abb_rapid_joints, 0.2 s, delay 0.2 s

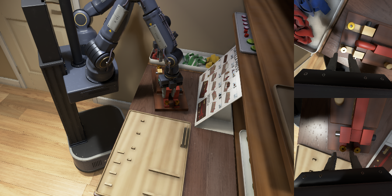R joints -15 30 -60 115 18 37 48, 343 -407 868, 0 0 -100, 99 -17 0, 36. L joints -18 63 33 83 -51 65 -119, 441 -103 877, 0 0 -100, -18 -98 0, 30. Torso joints 503. Base. Camera -89 -1067 1601, 31 65 -70, 92 -40 3
T_ROB_R: MoveAbsJ [-15.0,30.4,-60.2,115.0,17.7,36.6,48.2], vmax, fine, tool0;
T_ROB_R: g_MoveTo 36.5;
T_ROB_L: MoveAbsJ [-18.4,62.8,32.6,83.0,-50.6,65.1,-119.3], vmax, fine, tool0;
T_ROB_L: g_MoveTo 29.8;
Set_torso [502.5];
Set_base [0.0,0.0,0.0];

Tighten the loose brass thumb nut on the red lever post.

T_ROB_R: MoveAbsJ [-34.7,22.5,-70.9,111.2,5.9,49.9,48.8], vmax, fine, tool0;
T_ROB_L: MoveAbsJ [-18.1,49.9,30.5,90.6,-42.3,66.3,-94.8], vmax, fine, tool0;
